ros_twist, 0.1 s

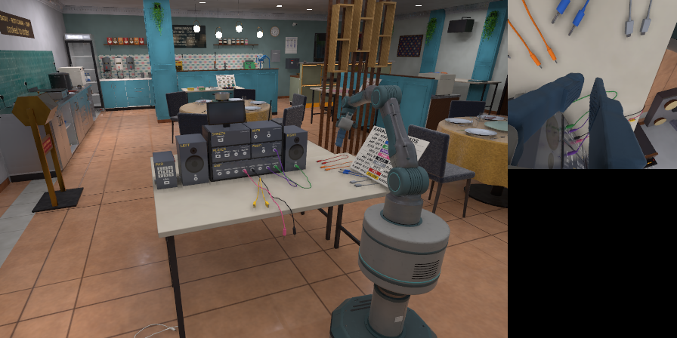R 603 31 991, -20 28 -94, -92 28 28, 14. Base. Camera -1006 892 1511, 91 -20 -36, -21 -98 -1

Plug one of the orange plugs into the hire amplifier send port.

twist: {linear: {x: 0.071, y: 0.025, z: -0.099}, angular: {x: 0.19, y: 0.09, z: 0.60}}
gripper: {position: 0.014}
cmd_vel: {linear: {x: 0.000, y: 0.000}, angular: {z: 0.00}}
